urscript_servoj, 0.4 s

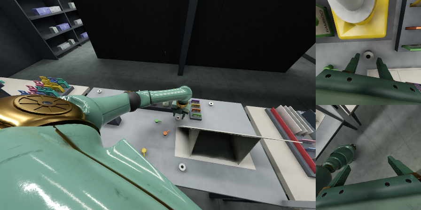R joints 109 13 67 106 23 131 8, 200 -583 439, 0 0 -100, 0 -100 0, 110. L joints 52 25 -59 68 83 -103 81, 522 207 41, -1 0 -100, 25 -97 0, 50. Torso joints 401. Base. Head 39 49. Camera 106 49 635, 51 42 -75, 63 -77 0
servoj([1.9037, 0.2274, 1.1742, 1.8451, 0.3983, 2.2814, 0.1473]) # right
rq_move(0) # right
servoj([0.9081, 0.4285, -1.0232, 1.1863, 1.4540, -1.7894, 1.4116]) # left
rq_move(140) # left
set_torso([0.401])
set_base([0.000, 0.000, 0.0000])
set_head([0.6862, 0.8507])

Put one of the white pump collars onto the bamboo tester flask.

servoj([0.8832, 0.3969, -1.0273, 1.1053, 1.3885, -1.6999, 1.3378]) # left
set_base([0.000, 0.000, 0.0001])
set_head([0.6845, 0.8498])
